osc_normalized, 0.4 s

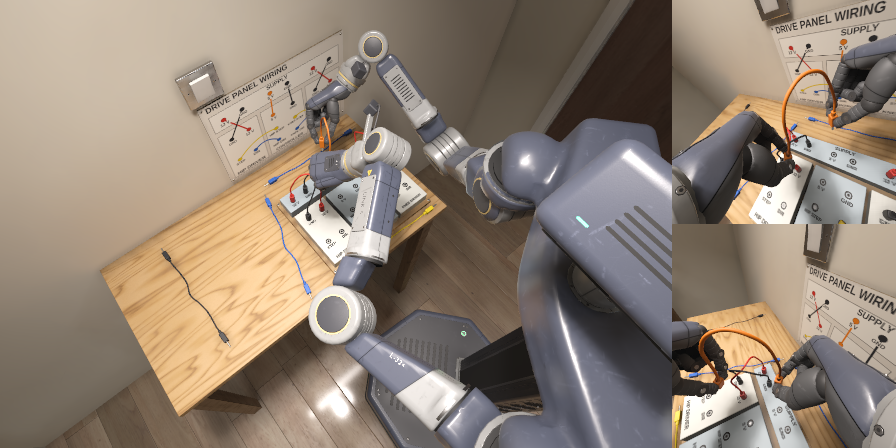R 471 -400 207, -6 57 -82, 99 12 0, 1, tips 15 35 124, 16 57 126, 7 45 64, -10 43 57, -22 41 51. L 432 -303 202, 6 -28 -96, -99 -13 -3, 0, tips 15 -36 124, 16 -57 125, 6 -45 63, -10 -43 56, -22 -42 51. Base. Camera 291 195 957, 12 -44 -89, -98 -20 -3

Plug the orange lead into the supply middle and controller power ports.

[-0.016, -0.004, -0.439, 0.002, 0.002, 0.062, 1.00, 0.000, 0.000, 0.000, 0.000, 0.000, 0.000, 0.000, 0.000, 0.000, 0.000, 0.000, 0.000, 0.000, 0.000, 0.000, -0.077, -0.179, -0.409, -0.365, -0.022, 0.047, 1.00, 0.000, 0.000, 0.000, 0.000, 0.000, 0.000, 0.000, 0.000, 0.000, 0.000, 0.000, 0.000, 0.000, 0.000, 0.000, 0.000, 0.000, 0.000]
